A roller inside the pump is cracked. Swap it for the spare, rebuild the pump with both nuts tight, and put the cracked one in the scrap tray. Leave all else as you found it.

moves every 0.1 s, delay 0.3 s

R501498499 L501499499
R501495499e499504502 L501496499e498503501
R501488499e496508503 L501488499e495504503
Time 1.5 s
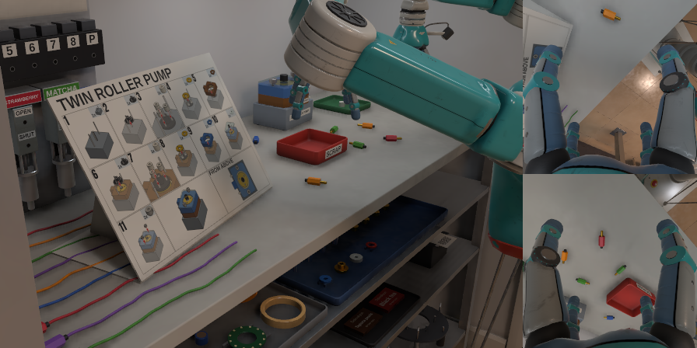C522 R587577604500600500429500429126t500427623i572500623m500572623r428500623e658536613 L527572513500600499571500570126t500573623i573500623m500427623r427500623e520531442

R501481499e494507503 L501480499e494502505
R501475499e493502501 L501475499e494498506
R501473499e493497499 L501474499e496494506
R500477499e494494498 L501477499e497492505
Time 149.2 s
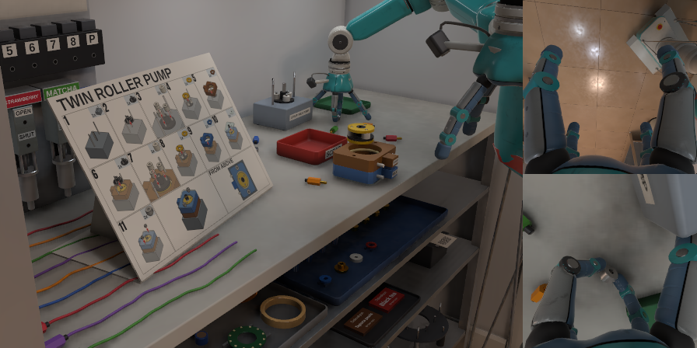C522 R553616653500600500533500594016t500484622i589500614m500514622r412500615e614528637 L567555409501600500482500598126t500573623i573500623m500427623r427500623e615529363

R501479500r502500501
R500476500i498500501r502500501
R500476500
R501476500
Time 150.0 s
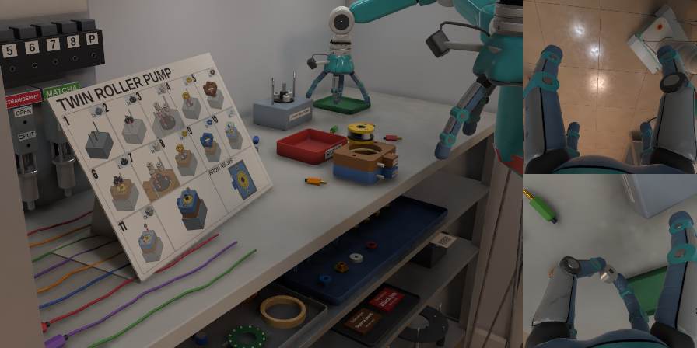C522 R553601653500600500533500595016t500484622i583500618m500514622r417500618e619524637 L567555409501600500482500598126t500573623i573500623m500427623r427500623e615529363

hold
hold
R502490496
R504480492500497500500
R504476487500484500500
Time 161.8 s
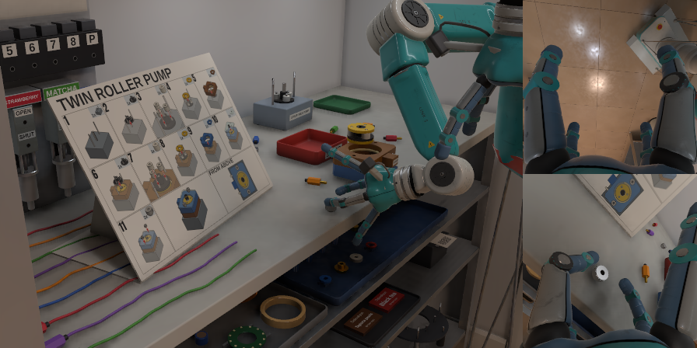C522 R534610504422544544549500587039t500474623i596500609m500526623r405500610e561533530 L567555409501600500482500598126t500573623i573500623m500427623r427500623e615529363

R500472503492501486500m500504500
R501473506491503488500t500496500m500504500
R502474508489505490500m500504500
R503477511485511491500t500495500m500505500
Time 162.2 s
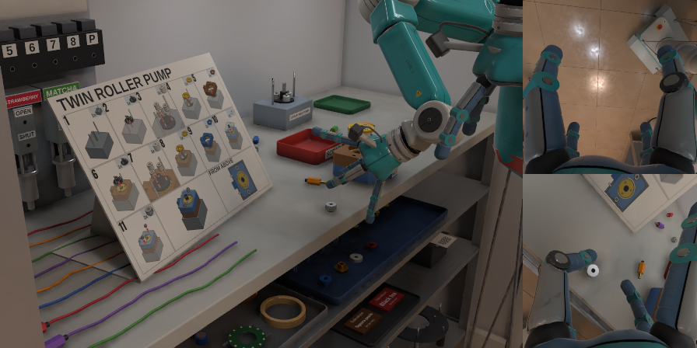C522 R535599504434565537548500587048t500469623i596500609m500530623r405500610e559522544 L567555409501600500482500598126t500573623i573500623m500427623r427500623e615529363

R503479513481518493500
R504481517479524495500t500495500m500505500
R505482519477529495500e504493539
R506484521478534495500t500495500m500506500
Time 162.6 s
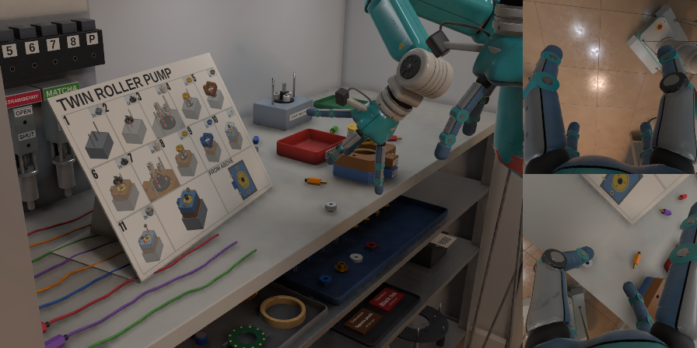C522 R536589508449581529560509580057t500465623i596500609m500535623r405500610e558516560 L567555409501600500482500598126t500573623i573500623m500427623r427500623e615529363

R507485524479536495500
R508488527481537494500m500503500
R509489529483536492500
R510490531486533490500
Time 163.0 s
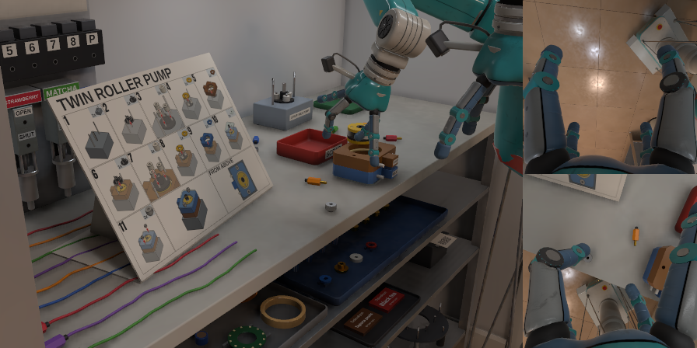C522 R538583516466592519589524539067t500459623i596500609m500540623r405500610e561514578 L567555409501600500482500598126t500573623i573500623m500427623r427500623e615529363

R511492533488528489500e519501541
R511494536490520488500
R511495536492513489500
R508497523496506493500
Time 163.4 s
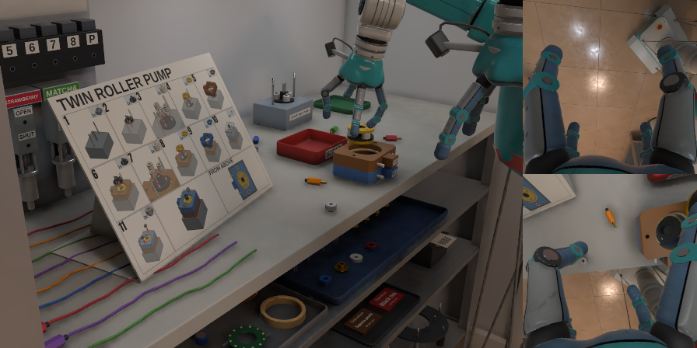C522 R543579529486599508598515484071t500458623i596500609m500542623r405500610e567515596 L567555409501600500482500598126t500573623i573500623m500427623r427500623e615529363

R503499508
R500499500500500499500
hold
hold
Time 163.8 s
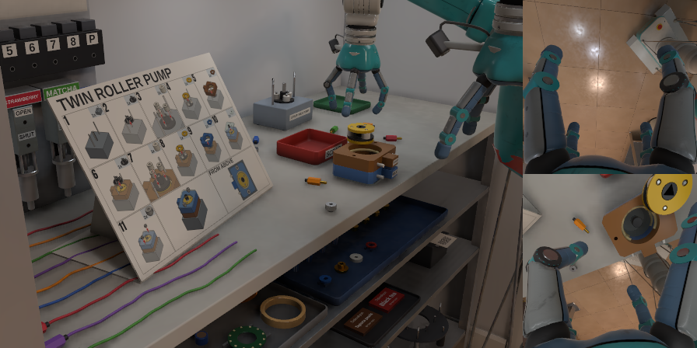C522 R547578541499600500595501467071t500458623i596500609m500542623r405500610e574517607 L567554409501600500482501598126t500573623i573500623m500427623r427500623e615529363

Rt500499500
Rt500495501i497500502m500505501r502500501
Rt500485502i490500507m500515502r509500506
Rt500477501i483500511m500524501r517500511
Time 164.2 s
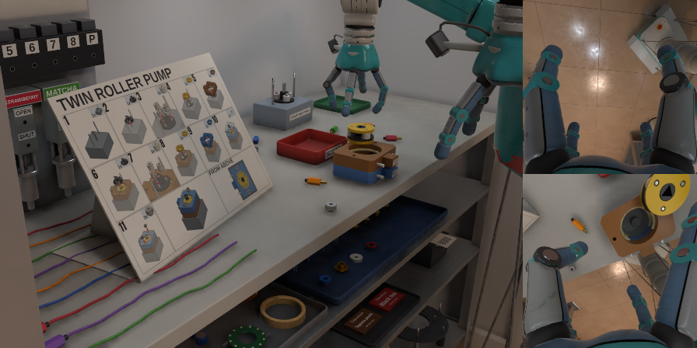C522 R546578541500600499594500467071t500458623i596500609m500542623r405500610e573517607 L567555409501600500482500598126t500573623i573500623m500427623r427500623e615529363

Rt500479500i482500510m500525499r518500510
Rt500484498i488500506r512500506
Ri495500501r505500501
Ri501500499r499500499
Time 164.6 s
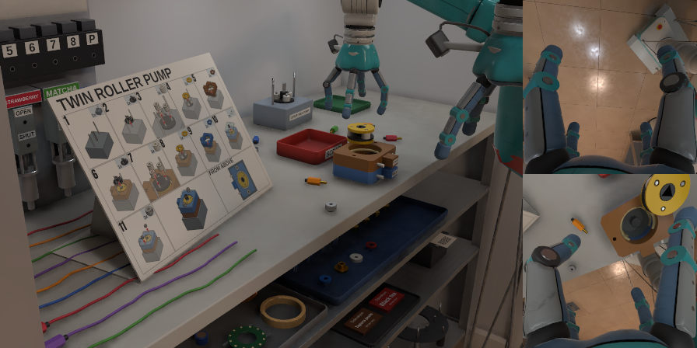C522 R546578541500600499594500467108t500439625i581500620m500560625r419500620e573517607 L567555409501600500482500598126t500573623i573500623m500427623r427500623e615529363

Ri503500497r497500497
Rt500504500i500500497m500496500r500500497
R502501502500503500500t500512500i491500498m500488500r509500498
R503503505500506500500i492500498r508500498
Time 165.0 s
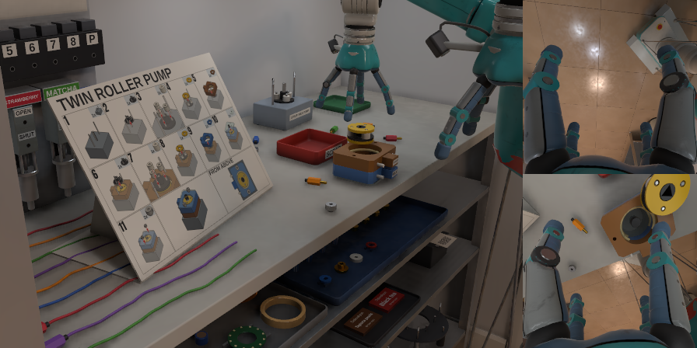C522 R546578541500600500595500467126t500428623i569500626m500572624r431500626e573517607 L567555409501600500482500598126t500573623i573500623m500427623r427500623e615529363

R504504509500509500500t500510499i491500499m500491499r509500499
R504505511500511500500t500507499i491500499m500491499r509500499
R505506513500514500500t500506500i489500500m500490500r511500500
R506506515501517500500t500505500i489500500m500489500r511500500
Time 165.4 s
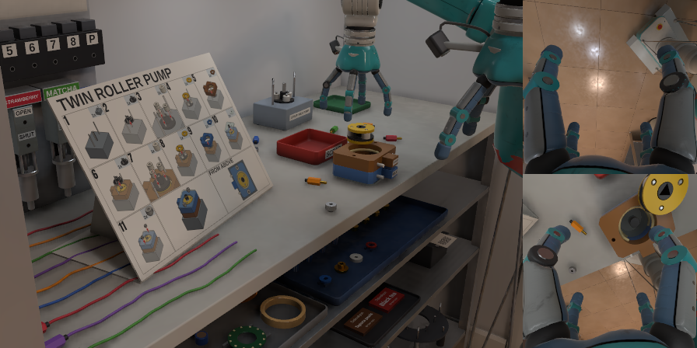C522 R547579542500600500592500462109t500439624i561500624m500561624r439500624e575517609 L567555409501600500482500598126t500573623i573500623m500427623r427500623e615529363

R507506518501519500500t500506500i489500500m500488500r511500500
R507506519500520500500t500507500i496500500m500496500r504500500
R507505519500521500500t500508500i495500500m500495500r505500500e515498514
R507505519500521500500t500501500i499500500m500499500r501500500
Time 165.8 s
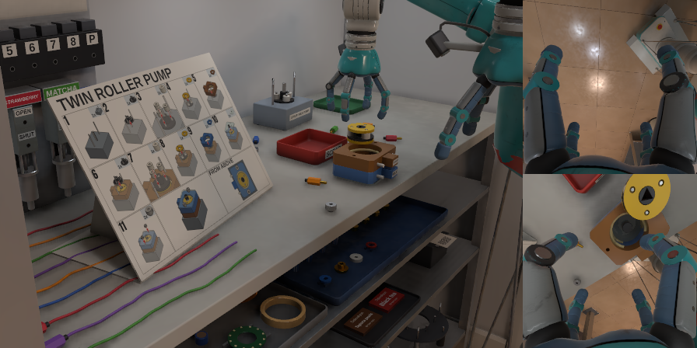C522 R549582548500600500581500442089t500447623i549500623m500549623r451500623e578518614 L567555409501600500482500598126t500573623i573500623m500427623r427500623e615529363

R507504518500521501500t500499500i492500499m500492499r508500499
R507505518500521500500t500502500i498500500m500498500r502500500
R507505519500520500500i497500500m500497500r503500500
R507505518500520500500t500507499i494500499m500494499r506500499
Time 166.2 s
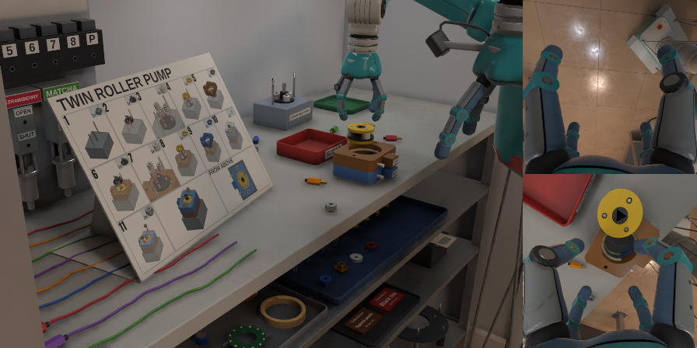C522 R552585556500600500559500419078t500453623i544500623m500544623r456500623e585519620 L567555409501600500482500598126t500573623i573500623m500427623r427500623e615529363

R506505516500518500500t500501500i501500500m500501500r499500500
R505506514500515500500t500501500m500503500
R504507511500511500500
R503507507500508500500t500501500
